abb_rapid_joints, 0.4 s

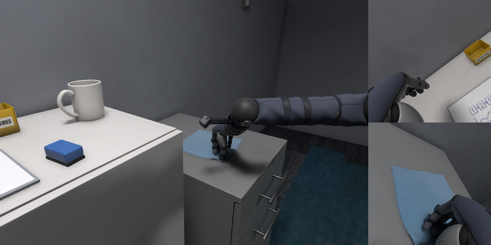R joints 18 70 -30 115 27 -77 78, 495 -441 17, 7 -6 -100, 77 -63 9, 19, tips 15 30 124, 21 63 125, 4 65 125, -13 63 122, -28 64 110. L joints 117 42 -73 81 81 -99 38, 578 247 447, 0 0 -100, -100 0 0, 96, tips 15 12 123, 21 -106 124, 4 -106 125, -13 -107 122, -28 -104 102. Torso joints 431. Camera 180 142 388, 58 -73 -37, -79 -62 -1
T_ROB_R: MoveAbsJ [17.6,69.9,-30.4,114.5,26.9,-76.5,78.1], vmax, fine, tool0;
T_ROB_R: g_MoveTo 19.0;
T_ROB_R: Set_thumb [14.7,30.0,124.1];
T_ROB_R: Set_index [21.2,63.2,124.8];
T_ROB_R: Set_middle [3.8,64.8,125.5];
T_ROB_R: Set_ring [-12.6,62.7,121.8];
T_ROB_R: Set_little [-27.9,64.5,109.7];
T_ROB_L: MoveAbsJ [116.8,42.1,-73.1,81.5,80.9,-98.7,37.6], vmax, fine, tool0;
T_ROB_L: g_MoveTo 96.0;
T_ROB_L: Set_thumb [15.1,12.0,123.1];
T_ROB_L: Set_index [21.1,-105.7,124.2];
T_ROB_L: Set_middle [4.0,-106.2,125.3];
T_ROB_L: Set_ring [-12.5,-106.9,121.5];
T_ROB_L: Set_little [-28.1,-104.4,102.2];
Set_torso [431.4];

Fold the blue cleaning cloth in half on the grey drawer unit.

T_ROB_R: MoveAbsJ [17.2,69.6,-30.8,114.0,26.1,-76.1,78.4], vmax, fine, tool0;
T_ROB_R: g_MoveTo 10.6;
T_ROB_R: Set_thumb [16.1,37.7,122.4];
T_ROB_R: Set_index [21.2,60.3,124.4];
T_ROB_R: Set_middle [3.8,61.7,124.7];
T_ROB_R: Set_ring [-12.6,59.7,121.8];
T_ROB_R: Set_little [-27.9,61.5,108.7];
T_ROB_L: MoveAbsJ [116.8,41.9,-73.2,81.2,80.9,-98.7,37.5], vmax, fine, tool0;
